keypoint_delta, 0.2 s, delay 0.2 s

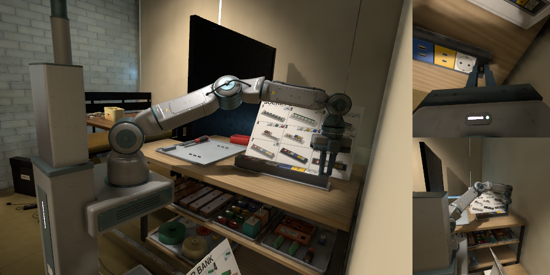R 416 266 750, 0 100 0, 99 0 -16, 14. Base. Camera 323, 1 22 97, 100 -5 0

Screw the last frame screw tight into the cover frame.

R500500499500500501500500503
